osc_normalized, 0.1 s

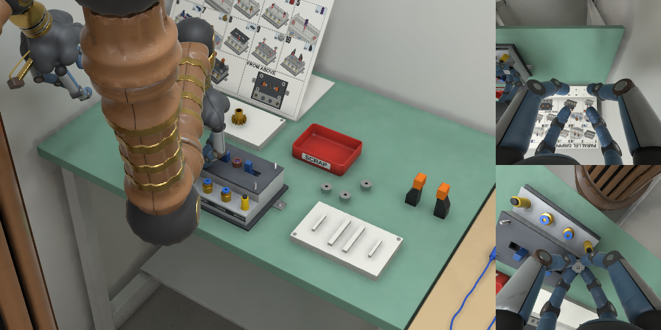R 475 73 79, 0 0 -100, 3 100 0, 18, tips 0 -19 177, 19 0 177, 0 18 177, -19 0 178. L 380 304 221, 46 6 -88, -72 61 -33, 50, tips 0 35 179, 35 0 179, 0 -35 179, -34 0 179. Base. Camera -348 -800 1102, 56 50 -66, 67 -74 0

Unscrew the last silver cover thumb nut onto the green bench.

[-0.002, 0.000, 0.001, -0.004, -0.004, 0.290, 0.97, 0.000, 0.000, 0.000, 0.000, 0.000, 0.000, 0.000, 0.000, 0.000, 0.000, 0.000, 0.000, 0.000, 0.000, 0.000, 0.000, 0.000, 0.000, 0.50, 0.000, 0.000, 0.000, 0.000, 0.000, 0.000, 0.000, 0.000, 0.000, 0.000, 0.000, 0.000, 0.000, 0.000, 0.000]
